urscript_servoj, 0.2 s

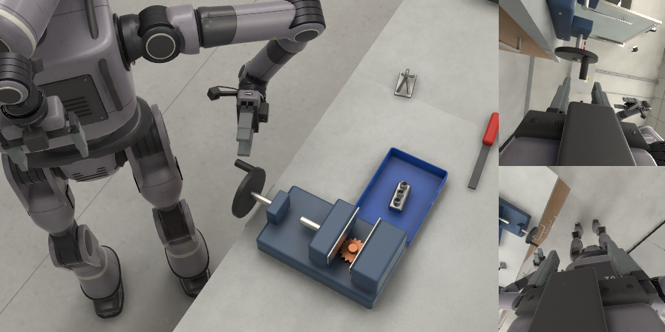R joints 122 -3 -72 71 -62 114 -95, 339 38 445, 0 0 -100, 0 -100 0, 94. L joints 17 85 -123 111 -114 -102 -118, 168 374 84, 94 -32 10, -8 7 99, 42. Torso joints 434. Camera 1112 306 1507, -53 4 -85, 21 97 -9
servoj([2.1323, -0.0441, -1.2481, 1.2377, -1.0905, 1.9886, -1.6622]) # right
rq_move(0) # right
servoj([0.2920, 1.4841, -2.1481, 1.9433, -1.9957, -1.7773, -2.0568]) # left
rq_move(141) # left
set_torso([0.434])

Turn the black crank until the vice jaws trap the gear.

servoj([0.2260, 1.4508, -2.1809, 1.8800, -2.0200, -1.8800, -2.0692]) # left
